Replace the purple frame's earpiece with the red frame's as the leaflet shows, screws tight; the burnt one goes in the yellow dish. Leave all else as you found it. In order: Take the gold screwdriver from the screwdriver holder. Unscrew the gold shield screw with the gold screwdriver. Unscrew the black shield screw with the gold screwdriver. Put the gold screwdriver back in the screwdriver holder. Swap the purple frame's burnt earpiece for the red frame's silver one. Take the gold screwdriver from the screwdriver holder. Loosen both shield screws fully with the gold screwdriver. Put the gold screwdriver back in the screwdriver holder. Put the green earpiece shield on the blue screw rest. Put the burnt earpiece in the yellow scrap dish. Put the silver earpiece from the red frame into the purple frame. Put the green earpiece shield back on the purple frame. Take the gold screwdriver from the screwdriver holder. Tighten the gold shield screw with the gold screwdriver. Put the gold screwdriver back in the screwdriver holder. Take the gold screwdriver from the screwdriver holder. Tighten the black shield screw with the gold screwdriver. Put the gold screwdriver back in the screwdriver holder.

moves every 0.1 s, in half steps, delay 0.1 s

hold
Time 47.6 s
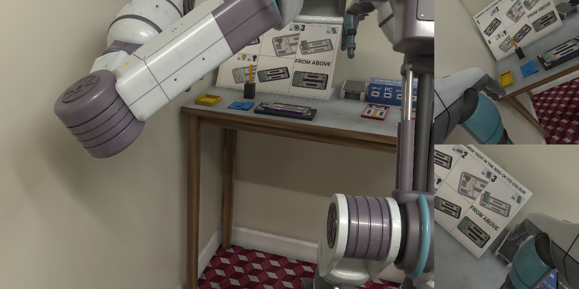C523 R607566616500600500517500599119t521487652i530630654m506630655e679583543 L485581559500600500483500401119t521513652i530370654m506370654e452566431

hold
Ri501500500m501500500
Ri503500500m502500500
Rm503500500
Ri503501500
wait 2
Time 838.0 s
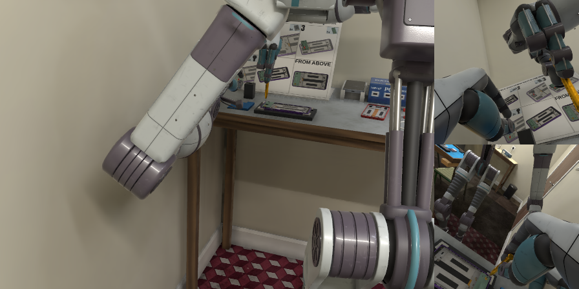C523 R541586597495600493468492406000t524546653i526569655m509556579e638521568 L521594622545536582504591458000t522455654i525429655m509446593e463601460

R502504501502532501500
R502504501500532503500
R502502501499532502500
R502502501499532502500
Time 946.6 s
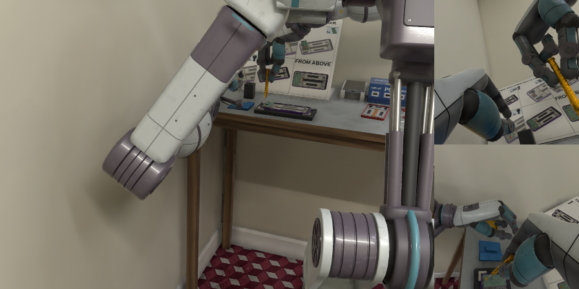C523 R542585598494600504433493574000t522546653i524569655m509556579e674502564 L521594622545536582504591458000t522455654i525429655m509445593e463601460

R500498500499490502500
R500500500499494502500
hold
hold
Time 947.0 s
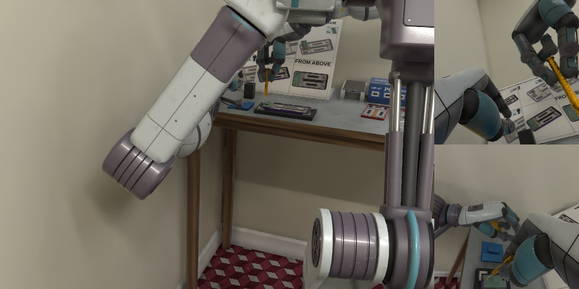C523 R542585598493600503428493569000t522546653i524569655m509556579e675500563 L521594622545536582504591458000t522455654i525429655m509445593e463601460

hold
R500494500 L499500492
R501490498 L497500483
R501486498 L494500477
R501482498501502498500 L493500475
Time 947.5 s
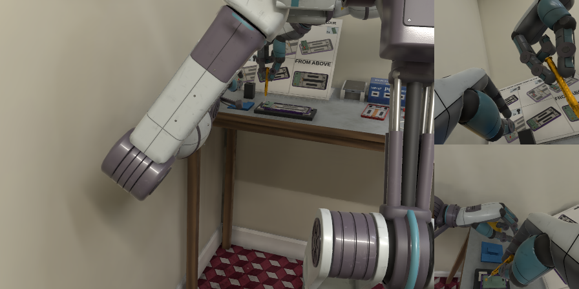C523 R542584598493600503428493570000t522546653i524569655m509556579e675500563 L521594620545536582504591458000t522455654i525429655m509445593e463601458

R500480503 L493498475
R498480506500502500500 L491498474
R496480517 L492498473
R493480527 L495498472
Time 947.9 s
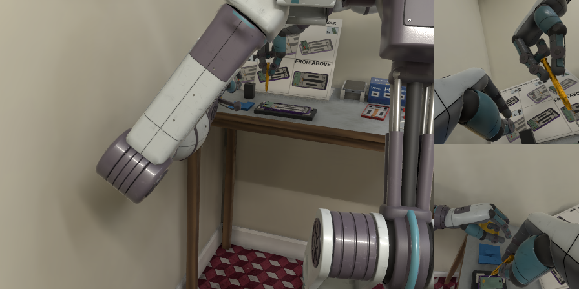C523 R542580598494600503429493570000t522546653i524569655m509556579e675497563 L519594615545536582504591458000t522455654i525429655m509445593e461599453

R490480542 L494498474
R488480552501502498500 L493500475
R486484559 L493500478
R485490560 L494500481
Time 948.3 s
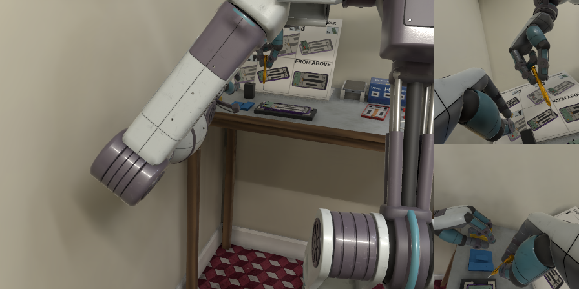C523 R540575607494600503430493571000t522546653i524569655m509556579e672494564 L518593609545536582504591458000t522455654i525429655m509445593e460597447

R486494566502502501500
R485496570e467498509 L500500497
R485498570
R483498566502502501500
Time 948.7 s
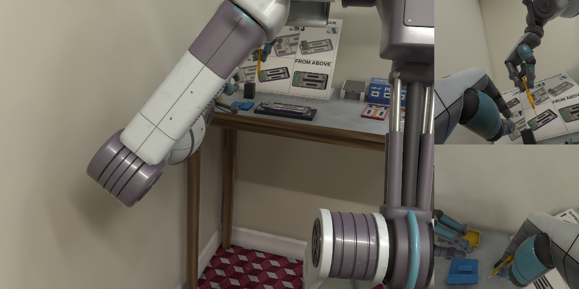C523 R537574621494600504431493572000t522546653i524569655m509556579e665493566 L517593606545536582504591458000t522455654i525429655m509445593e460597444

R485498560
R488502552
R492506543503502500500
R494508533
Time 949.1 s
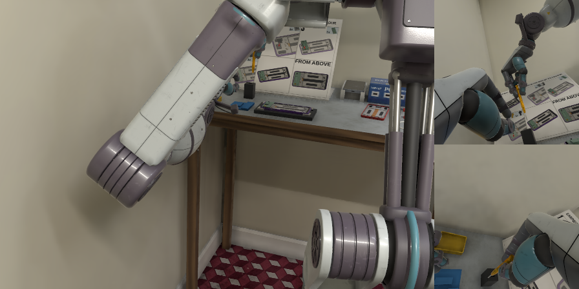C523 R534574634494600504431493572000t522546653i524569655m509556579e658495568 L517593606545536582504591458000t522455654i525429655m509445593e460597444

R495508521
R498508510
R499510502
R500508500
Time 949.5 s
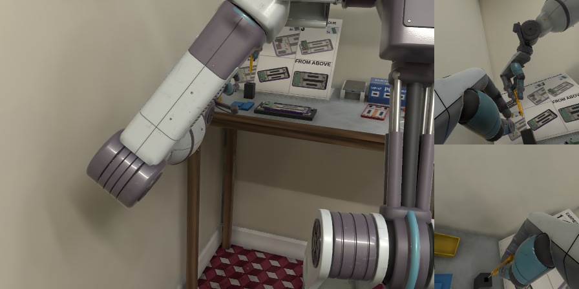C523 R532576639494600505432493573000t522546653i524569655m509556579e654497568 L517593606545536582504591458000t522455654i525429655m509445593e460597444

hold
R500502500
hold
hold
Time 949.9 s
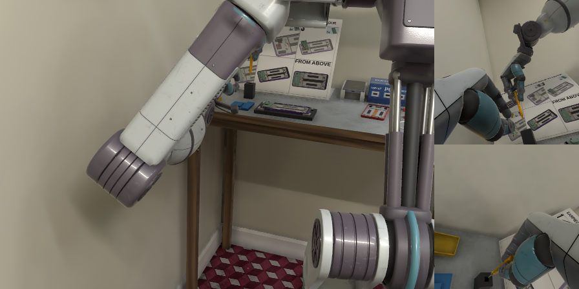C523 R532577639494600505432493573000t522546653i524569655m509556579e654498568 L517593606545536582504591458000t522455654i525429655m509445593e460597444

R500502500
R503504500
R500508500
R500510500
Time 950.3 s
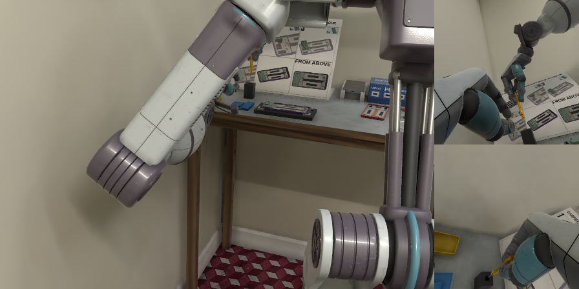C523 R533577639494600505432493573000t522546653i524569655m509556579e654498568 L517593606545536582504591458000t522455654i525429655m509445593e460597444

R500514500
R500516500
R500520500
R500520500
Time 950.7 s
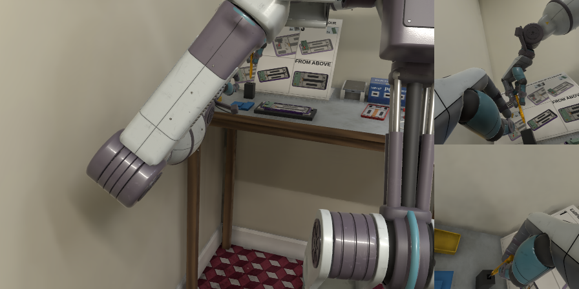C523 R533581639494600505432493573000t522546653i524569655m509556579e654500568 L517593606545536582504591458000t522455654i525429655m509445593e460597444

R502518501
R500514500
R500510500
R501508498
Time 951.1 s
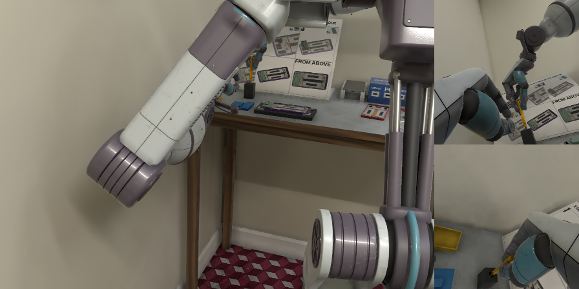C523 R533584639494600505432493573000t522546653i524569655m509556579e654502568 L517593606545536582504591458000t522455654i525429655m509445593e460597444

R501504498
hold
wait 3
R499502502
R499504502
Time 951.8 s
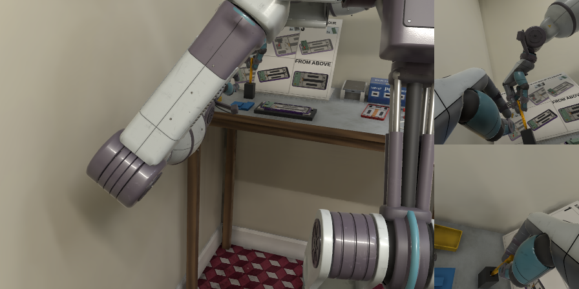C523 R533585639494600505432493573000t522546653i524569655m509556579e654503568 L517593606545536582504591458000t522455654i525429655m509445593e460597444

R500506500
R501506498
R500506500
R500504500
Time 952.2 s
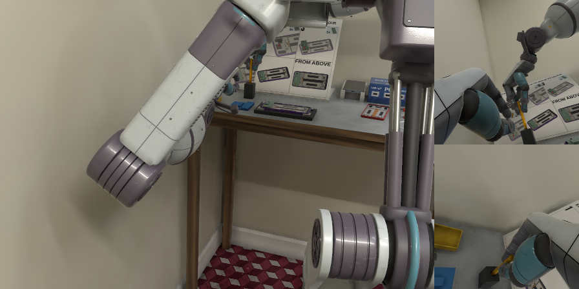C523 R533586639494600505432493573000t522546653i524569655m509556579e654503569 L517593606545536582504591458000t522455654i525429655m509445593e460597444

R500502500
hold
hold
R500504500
R500506500
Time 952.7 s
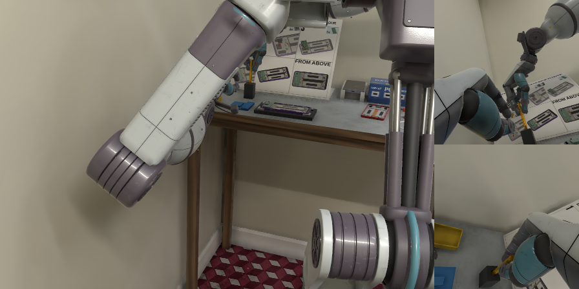C523 R533587639494600505432493573000t522546653i524569655m509556579e653504569 L517593606545536582504591458000t522455654i525429655m509445593e460597444

R500508500
R500512500
R500514500
R500516500
R500518500
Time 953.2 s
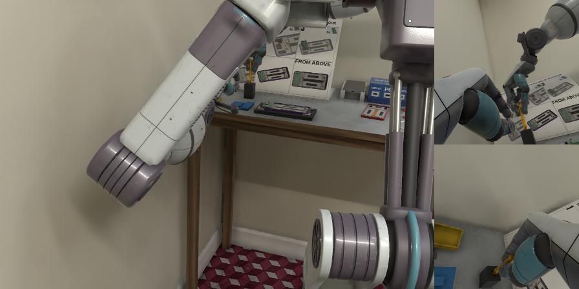C523 R532587639494600505432492573000t521546653i524569655m509556579e653504569 L517593606545536582504591458000t522455654i525429655m509445593e460597444

hold
hold
Rt503515496i502485495
R502518501t502500501i500504501m500499502
Rt500474504i497530504m500501504
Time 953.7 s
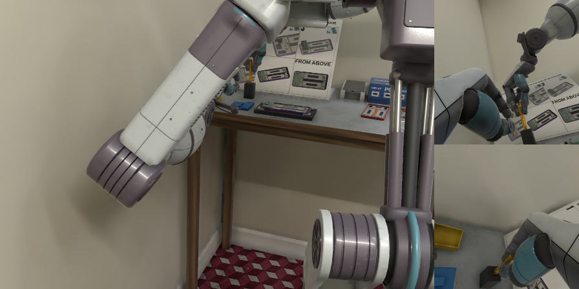C523 R532587639494600505432492573000t521546653i524570655m509556579e653504569 L517593606545536582504591458000t522455654i525429655m509445593e460597444

Rt498459503i496548501m500499506
Rt500455500i498548497m500500508
Rt500463495i500529495m500500507
Rt501477495i501515496m500500507
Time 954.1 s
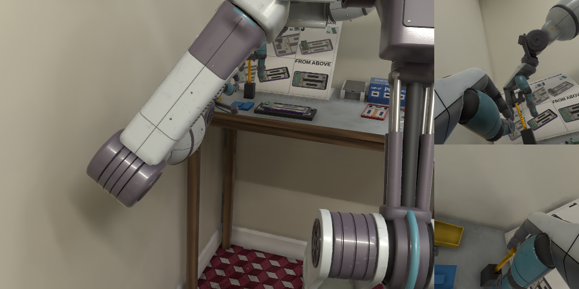C523 R533589639494600505432493573055t521509657i521615657m509555585e653505569 L517593607545536582504591458000t522455654i525429655m509445593e460597444

Rm500499505
hold
hold
R501484498t500506501i500497501 L494502491
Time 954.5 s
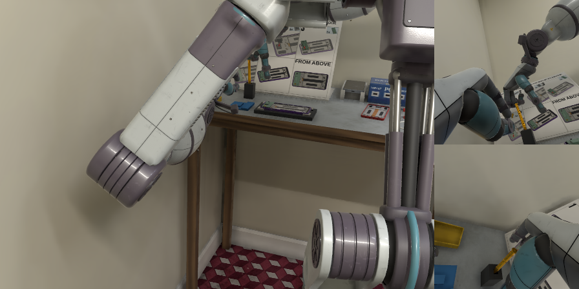C523 R533589639494600505432493573084t522487652i522627654m509554593e653505569 L517593606545536582504591458000t522455654i525429655m509445593e460597444

R501470498t500507502 L487504481
R502464497t500509503i500494502m500500497 L483506476
R503468492t500504500i500498500m499500500 L482508473
R505470486498498499500i500496500m500500501e509472497 L481506472
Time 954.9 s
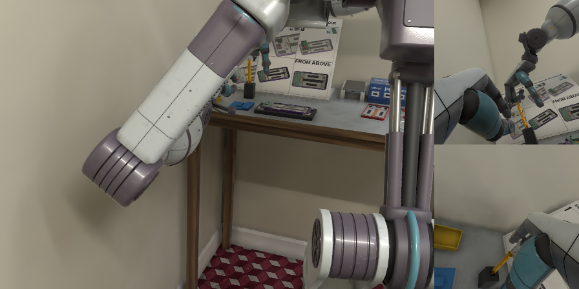C523 R533584639494600505432492573076t522493654i522624655m509554592e654502568 L515594603545536582504591458000t522455654i525429655m509445593e458595441

R508474479498494499500i500497499 L479506471
R510478468498488499500 L477508470
R516488460498486499500t499501499i499497500 L478512468
R517496458498484499500t499503499i499494500 L477508470
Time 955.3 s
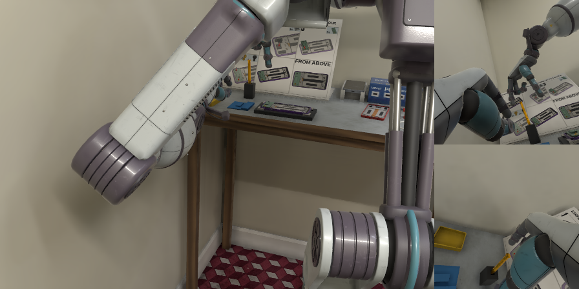C523 R534579634495600504428493570069t522497654i522619654m509554593e658498568 L510596597545536582504591458000t522455654i525429655m509445593e455590434

R515508457497484498500t500507499i500492500 L477506470
R514518459497484498500t500510500i500490500 L481506472
R511524459498484496500t500511500i500490499 L481506475
R514530459498484496500t500509499i501490493 L483506479
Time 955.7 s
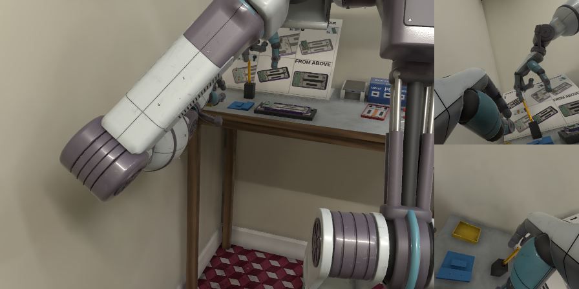C523 R538580625496600503421495561059t522503653i521610654m509554593e664497566 L505597590545536582504591458000t522455654i525429655m509445593e453585428

R514534459497484498500t501510493i502490487 L487506481
R513538460497484498500t502511485i503491483 L492504490
R512538465497484498500t502510482i502491488
R508536467497488498500t501506487i501491494 L500500500
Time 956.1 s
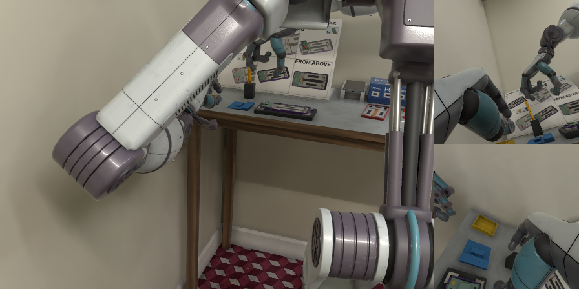C523 R541587616498600502414497551037t523518646i524595641m509554593e668500565 L502598586545536582504591458000t522455654i525429655m509445593e452582425

R507536466498490499500t500506494i501490499e507512497 L500500500
R505538465498490499500t500508498i501490500
R507540469498490499500t500510499i501490500
R506542475498492499500t500508500i500495500
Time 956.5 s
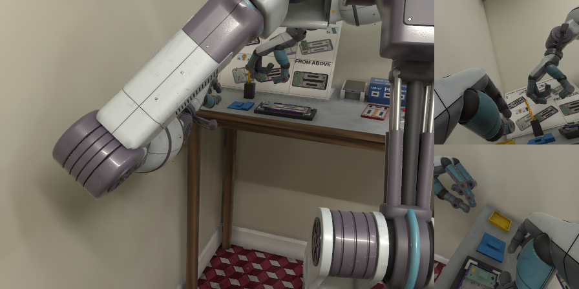C523 R543594608499600500410499543021t524527633i526583636m509554593e670504565 L502598586545536582504591458000t522455654i525429655m509445593e452582425

R503536482498494499500t500507500i501495500
R502534490498496499500t500507500
R501534496t500508500i500497500
R500532500t500498499i500497499m500500499
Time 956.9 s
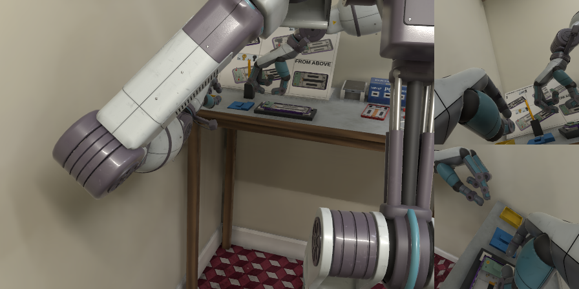C523 R544603604500600499408500539008t524537633i527576636m509554593e671508565 L502598586545536582504591458000t522455654i525429655m509445593e452582425

R500526500t500497500i500499500m499500500
R500516500t500499500
R500506500t500503500
Rt500502500
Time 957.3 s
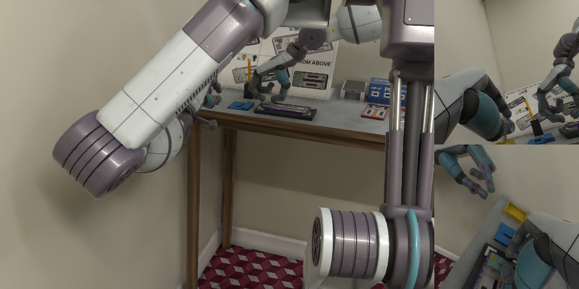C523 R544608604500600499408500539006t524538633i527574635m508554593e670512565 L502598586545536582504591458000t522455654i525429655m509445593e452582425

Rt500502499i500498499m500500499
Rt500502500i500501500m501500500
R500504500i500499500
R500506500t500502500i500501500
R500508500
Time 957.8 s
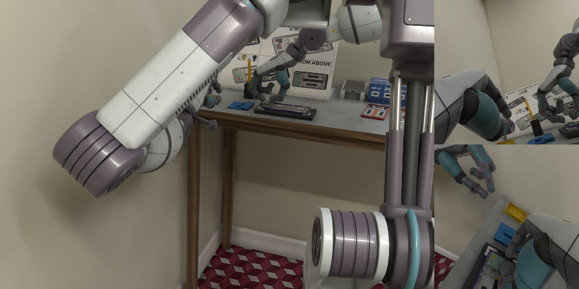C523 R544609604500600499408500539003t524541633i527574635m509554593e670512564 L502598586545536582504591458000t522455654i525429655m509445593e452582425

R500506500t500501500
R500504500
R500502500
R500502500
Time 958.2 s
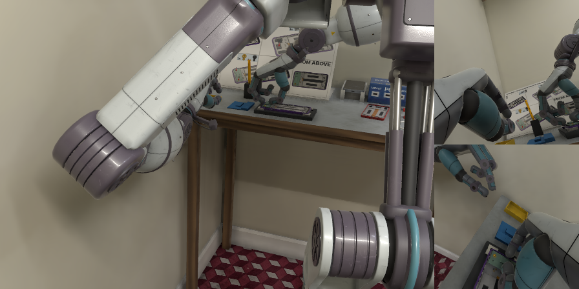C523 R544610604500600499408500539002t524542633i527574635m509554593e670513564 L502598586545536582504591458000t522455654i525429655m509445593e452582425

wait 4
R499500502t500502500i500499500
Rt500505500i500495500
Rt500501500
Ri500500499
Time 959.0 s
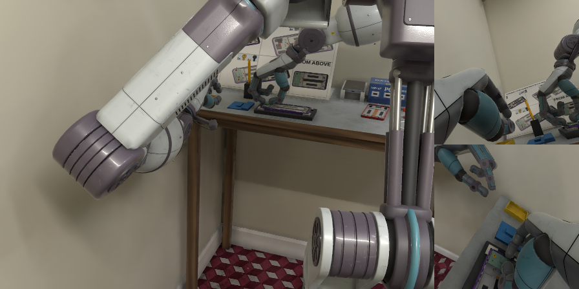C523 R544610604500600499408500539000t524543634i527572636m509554593e669513565 L502598586545536582504591458000t522455654i525429655m509445593e452582425

Rt500503498i500498498m500500499
Rt500504498m500499496
Ri500498499
Rm500500496
R497500500m500500496
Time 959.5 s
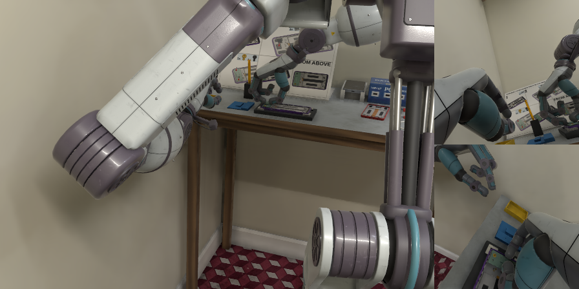C523 R544610604500600499408500539000t524543633i527571634m509554590e669513564 L502598586545536582504591458000t522455654i525429655m509445593e452582425

Ri500498500m500500496
Rm500500496
Rm500500496
hold
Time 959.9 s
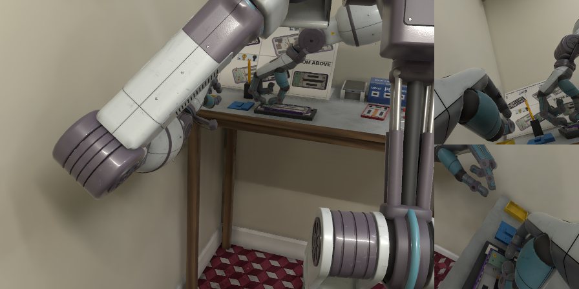C523 R544610604500600499408500539000t524543633i527570635m509554585e669513565 L502598586545536582504591458000t522455654i525429655m509445593e452582425

Rm500501498
Rt501504498m500501498
hold
hold
hold
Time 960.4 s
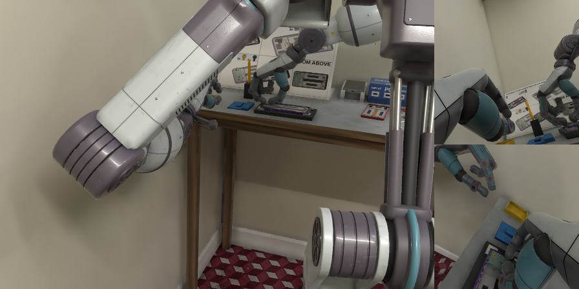C523 R544610604500600499408500539000t524543633i527570635m509555581e669513565 L502598586545536582504591458000t522455654i525429655m509445593e452582425

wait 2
R500500500
R500498500
hold
R498496499
hold
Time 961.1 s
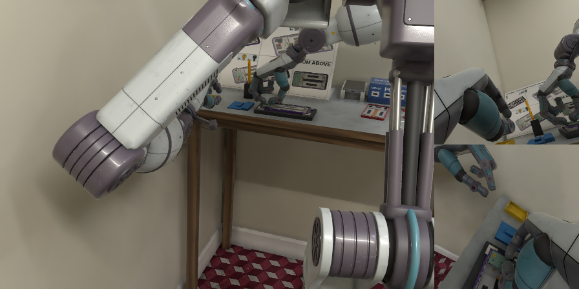C523 R544610604500600499408500539000t524543633i527570635m509555581e670513564 L502598586545536582504591458000t522455654i525429655m509445593e452582425

R500498500i501497499
R500498500
R500496500
hold
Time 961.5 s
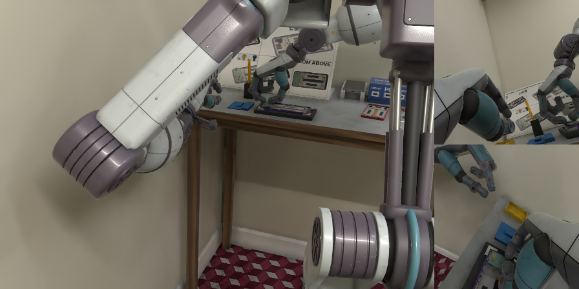C523 R543609604500600499408500539000t524543633i528570635m509555581e670513565 L502598586545536582504591458000t522455654i525429655m509445593e452582425

hold
R500500500
hold
hold
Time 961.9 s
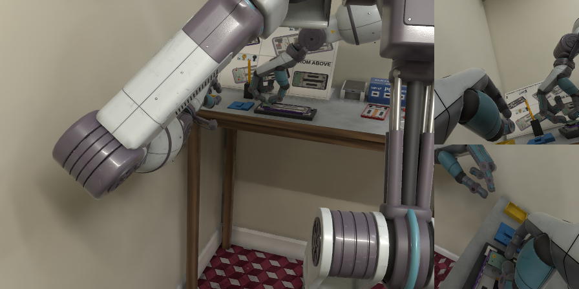C523 R543609604500600499408500539000t524543633i528570635m509555581e670513565 L502598586545536582504591458000t522455654i525429655m509445593e452582425

hold
hold
hold
hold
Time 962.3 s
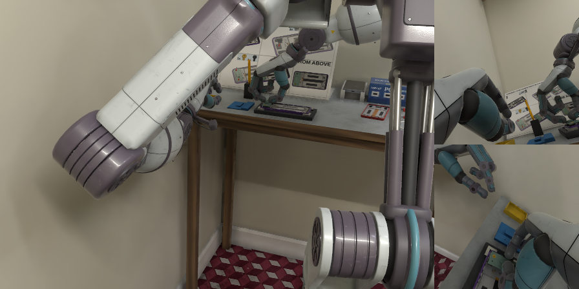C523 R543609604500600499408500539000t524543633i528570635m509555581e670513565 L502598586545536582504591458000t522455654i525429655m509445593e452582425

hold
hold
hold
hold
hold
